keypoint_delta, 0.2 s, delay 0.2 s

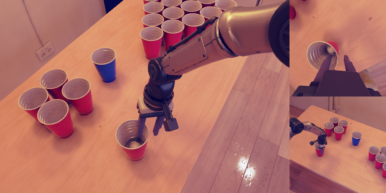R -21 569 327, -19 98 -5, 95 20 23, 36. Camera 674, -4 78 62, 100 5 0

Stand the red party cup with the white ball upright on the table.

R500511501498498499498499499
